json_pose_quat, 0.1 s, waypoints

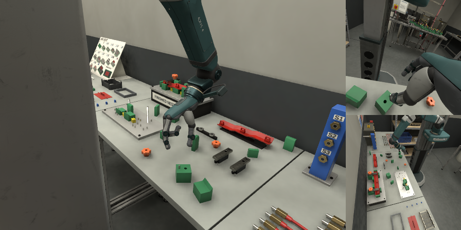R 75 -411 108, -33 18 -93, 31 95 7, 33, tips 15 13 124, 15 80 126, 6 44 74. Base. Camera -335 -55 445, 71 -57 -42, -62 -79 3
{"arm": {"position": [0.075, -0.411, 0.108], "rotation": [0.182, -0.148, -0.970, -0.064], "gripper": 0.033, "thumb": [0.015, 0.013, 0.124], "index": [0.015, 0.080, 0.126], "middle": [0.006, 0.044, 0.074]}, "base": [0.000, 0.000, 0.000]}

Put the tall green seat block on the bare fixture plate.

{"arm": {"rotation": [0.183, -0.152, -0.970, -0.058], "gripper": 0.032}, "base": [-0.055, 0.000, -0.005]}
